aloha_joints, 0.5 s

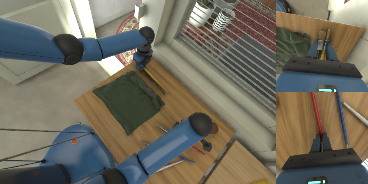R joints 8 17 87 0 -105 -116, 536 -279 35, 0 -1 -100, -95 -31 0, 11. L joints -10 43 42 0 -84 -80, 665 114 25, 2 -1 -100, 100 0 2, 30. Torso joints 666. Base. Camera 293 -200 679, 35 27 -90, 76 -65 9
[-0.171, 0.759, 0.726, 0.003, -1.466, -1.402, 0.32, 0.135, 0.305, 1.518, -0.006, -1.824, -2.020, 0.12, 0.666, 0.000, 0.000, 0.000]

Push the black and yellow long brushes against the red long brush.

[-0.160, 0.739, 0.799, 0.004, -1.519, -1.413, 0.22, -0.001, 0.281, 1.600, -0.001, -1.888, -1.788, 0.00, 0.666, 0.000, 0.000, 0.000]
